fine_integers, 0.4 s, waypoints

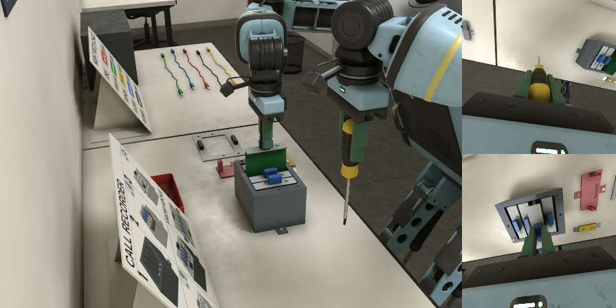R 479 -7 177, 0 0 -100, 1 -100 0, 11. L 435 313 312, -1 0 -100, 1 -100 0, 29. Base. Camera 794 965 702, -20 -85 -48, -97 25 -4
47912,-726,17711,31383,128,-21,1095,43523,31284,31235,31412,159,-80,2876,0,0,0

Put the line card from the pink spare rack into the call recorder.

47912,-726,16711,31388,132,41,0,43522,31363,31324,31412,159,-82,0,-62,38,-1
